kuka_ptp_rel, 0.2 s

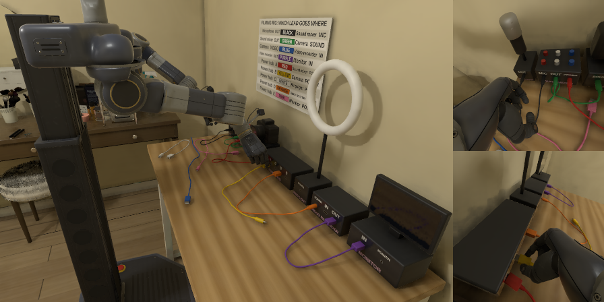R joints -14 73 -103 49 -129 94 -16, 569 1 47, 38 4 -92, 7 -100 -2, 5, tips 15 33 124, 15 61 125, 7 45 63, -11 44 56, -22 42 51. L joints 77 96 -122 112 -138 42 -71, 447 344 101, 11 -29 -95, -76 -64 11, 9, tips 17 -29 107, 18 -64 108, 6 -44 74, -10 -40 66, -21 -39 59. Torso joints 581. Base. Camera 131 -900 567, 27 87 -43, 96 -29 0

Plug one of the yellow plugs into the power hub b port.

R: PTP_REL {A1 -0.16, A2 0.00, A3 0.03, A4 -0.47, A5 0.03, A6 -0.19, A7 -0.27}
R: GRIP(0.0)
L: PTP_REL {A1 -0.07, A2 -0.01, A3 -0.01, A4 -0.09, A5 0.06, A6 -0.02, A7 -0.03}
L: GRIP(9.0)
